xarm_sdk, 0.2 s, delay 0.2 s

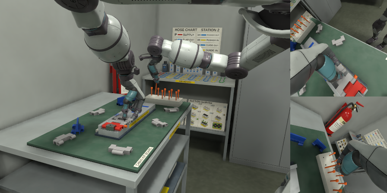R 793 -235 167, -14 -29 -95, 87 -50 2, 0, tips 22 46 153, 24 73 155, 9 54 82. L 603 154 77, -1 41 -91, -2 91 41, 15, tips 21 -33 153, 23 -83 155, 9 -54 87. Base. Camera -131 793 424, 68 -69 -25, -71 -71 2
right.set_servo_cartesian([793.3, -234.7, 167.4, 178.5, 18.6, 59.8])
right.set_gripper_position(0)
right.move_thumb(21.6, 45.7, 152.6)
right.move_index(24.0, 72.8, 154.9)
right.move_middle(8.5, 53.9, 82.3)
left.set_servo_cartesian([603.0, 153.6, 77.3, 155.8, 0.0, -179.0])
left.set_gripper_position(107)
left.move_thumb(21.2, -33.2, 153.1)
left.move_index(23.0, -83.0, 155.0)
left.move_middle(9.2, -54.1, 86.6)
base.move(0.0, 0.0, 0.0)

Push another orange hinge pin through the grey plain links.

right.set_servo_cartesian([736.3, -175.5, 159.3, 176.5, 3.2, 51.2])
right.move_thumb(22.1, 53.4, 150.5)
right.move_index(25.5, 64.3, 152.2)
right.move_middle(8.5, 55.5, 79.0)
left.set_servo_cartesian([610.2, 166.7, 78.4, 155.8, 0.2, -179.1])
left.move_thumb(21.1, -32.6, 153.1)
left.move_index(22.7, -82.6, 155.0)
left.move_middle(8.4, -54.0, 91.5)
base.move(-0.1, -0.1, 0.0)
